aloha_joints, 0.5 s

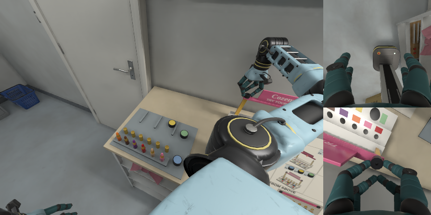R joints 87 123 -83 70 -90 95 88, 103 -741 217, 0 0 -100, 78 63 0, 23, tips 20 -20 131, 19 19 131, -19 7 128, -19 -7 128. L joints 48 47 -68 118 -119 94 -25, 382 149 62, 0 0 -100, 0 -100 0, 112, tips 19 66 131, 19 -66 131, -19 -66 131, -19 66 131. Torso joints 767. Base. Head -50 45. Camera 102 -66 620, 45 -55 -70, -77 -64 0
[0.842, 0.812, -1.185, 2.065, -2.075, 1.641, -0.433, 1.00, 0.019, 0.066, 0.131, 0.019, -0.066, 0.131, -0.019, -0.066, 0.131, -0.019, 0.066, 0.131, 1.526, 2.154, -1.455, 1.230, -1.577, 1.650, 1.540, 0.20, 0.020, -0.020, 0.131, 0.019, 0.019, 0.131, -0.019, 0.007, 0.128, -0.019, -0.007, 0.128, 0.767, 0.000, 0.000, 0.000, -0.880, 0.778]

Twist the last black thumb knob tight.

[0.841, 0.811, -1.186, 2.064, -2.077, 1.640, -0.433, 1.00, 0.019, 0.066, 0.131, 0.019, -0.066, 0.131, -0.019, -0.066, 0.131, -0.019, 0.066, 0.131, 1.551, 2.206, -1.464, 1.359, -1.579, 1.659, 0.447, 0.33, 0.019, -0.026, 0.131, 0.019, 0.026, 0.131, -0.019, 0.024, 0.131, -0.019, -0.025, 0.130, 0.767, 0.000, 0.000, 0.000, -0.880, 0.778]
